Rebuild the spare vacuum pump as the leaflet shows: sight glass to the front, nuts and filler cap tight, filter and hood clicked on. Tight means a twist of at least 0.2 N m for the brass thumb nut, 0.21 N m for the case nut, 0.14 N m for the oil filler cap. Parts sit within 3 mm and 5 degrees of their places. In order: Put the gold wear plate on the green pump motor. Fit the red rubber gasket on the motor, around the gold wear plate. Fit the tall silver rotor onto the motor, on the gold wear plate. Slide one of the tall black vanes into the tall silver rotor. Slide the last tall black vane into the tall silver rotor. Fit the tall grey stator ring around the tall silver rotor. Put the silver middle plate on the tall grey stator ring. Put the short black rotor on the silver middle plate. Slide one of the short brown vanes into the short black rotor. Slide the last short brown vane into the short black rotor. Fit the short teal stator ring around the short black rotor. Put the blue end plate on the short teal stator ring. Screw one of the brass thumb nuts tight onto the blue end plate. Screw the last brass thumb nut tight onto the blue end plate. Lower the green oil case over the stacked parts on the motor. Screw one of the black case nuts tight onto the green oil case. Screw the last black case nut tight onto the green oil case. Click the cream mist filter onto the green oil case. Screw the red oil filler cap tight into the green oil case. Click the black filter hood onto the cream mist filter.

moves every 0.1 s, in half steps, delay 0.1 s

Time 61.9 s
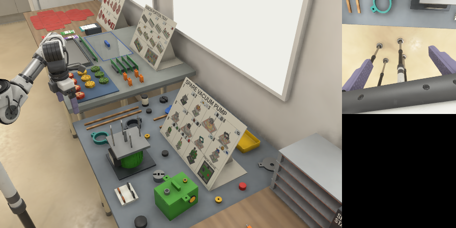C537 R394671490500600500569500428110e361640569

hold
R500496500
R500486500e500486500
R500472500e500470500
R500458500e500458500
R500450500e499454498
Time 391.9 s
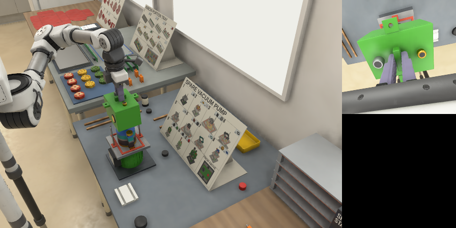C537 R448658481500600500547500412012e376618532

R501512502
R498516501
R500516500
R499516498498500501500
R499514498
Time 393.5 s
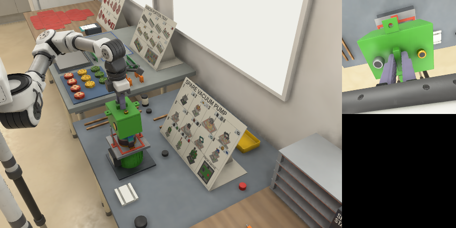C537 R448668482500600500547500412012e376623534

R499516498
R499518498
R499518498
R500518500
R498518501
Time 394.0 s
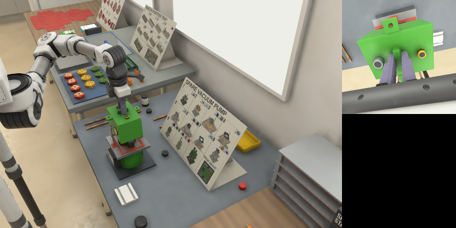C537 R448674481500600500547500412012e376626534

R497516502
R497514500
R499512498
R500510500
R500506500
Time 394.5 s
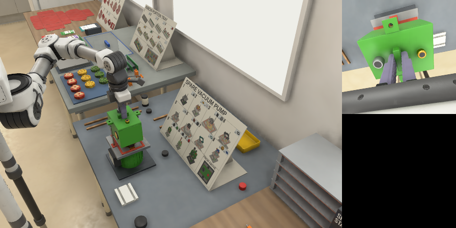C537 R448679482500600500547500412012e375629535

hold
hold
R500496500
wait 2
R500498500
R500500500
R500500500
R500502500
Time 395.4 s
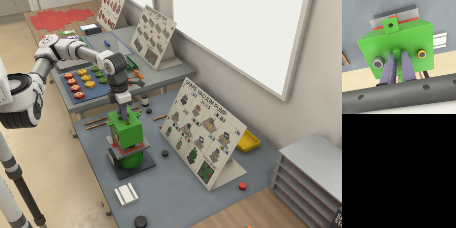C537 R448681482500600500547500412012e376630535

R500502500
R498504501
R498504501
R497504500
R499504498
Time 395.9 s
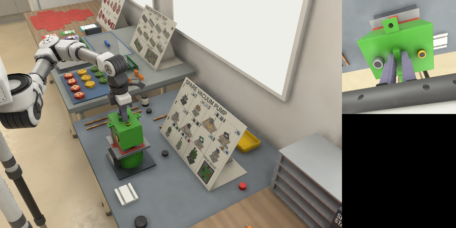C537 R448683482500600500547500412012e375631535

R500504500
R502504499
R502504499
R500504500
R500504500
